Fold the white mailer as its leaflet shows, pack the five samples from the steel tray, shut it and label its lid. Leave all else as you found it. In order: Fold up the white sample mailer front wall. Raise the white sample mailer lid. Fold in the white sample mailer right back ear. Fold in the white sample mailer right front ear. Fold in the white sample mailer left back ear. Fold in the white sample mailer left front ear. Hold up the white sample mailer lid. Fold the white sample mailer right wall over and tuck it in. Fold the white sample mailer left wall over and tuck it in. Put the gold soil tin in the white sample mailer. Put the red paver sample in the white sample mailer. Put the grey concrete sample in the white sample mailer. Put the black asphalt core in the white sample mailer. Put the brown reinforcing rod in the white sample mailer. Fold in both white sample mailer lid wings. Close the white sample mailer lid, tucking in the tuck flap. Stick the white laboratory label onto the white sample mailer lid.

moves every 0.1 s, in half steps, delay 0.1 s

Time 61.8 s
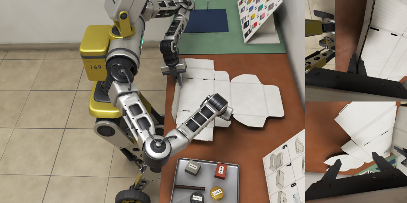C547 R548771477513584552414484548094e488722400 L512791540521597486597478490002e521732616

R518502502517520511500
R521504502520524514495
R523502500520526514494
R524502502520526514500
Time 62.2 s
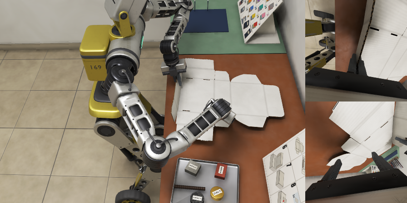C547 R553772477515578561425469558091e487724400 L512791540521597486597478490002e521732616

R523504503520524514500
R521504502518524513500
R523502500518524513500
R524500499520524514503
